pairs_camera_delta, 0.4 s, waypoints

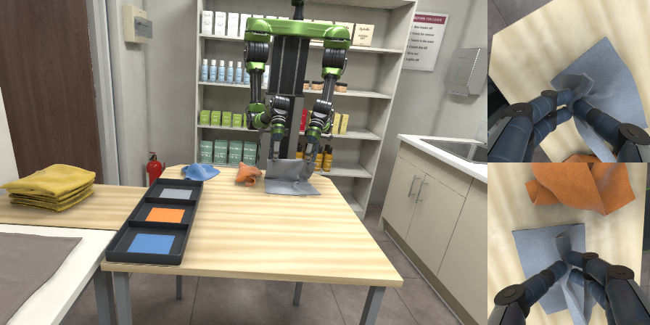R 138 -24 1288, -7 93 35, 5 -34 94, 0, tips 0 -11 146, 12 6 147, -12 6 147. L 299 -13 1301, -7 94 34, -51 26 -82, 0, tips 0 13 144, 12 -3 146, -12 -2 146. Base. Camera 534, 8 -94 -34

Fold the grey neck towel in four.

R: position x=-2 y=+50 z=-35 rotation rx=-0.5 ry=-1.7 rz=-0.5 thumb thumb_x=+0 thumb_y=+28 thumb_z=-16 index index_x=+0 index_y=-22 index_z=-12 middle middle_x=+0 middle_y=-22 middle_z=-12 | L: position x=-3 y=+48 z=-32 rotation rx=-0.2 ry=-1.1 rz=-0.4 thumb thumb_x=+0 thumb_y=-23 thumb_z=-12 index index_x=+0 index_y=+18 index_z=-10 middle middle_x=+0 middle_y=+18 middle_z=-10 | base forward=+0 left=+0 turn_left=+0.0
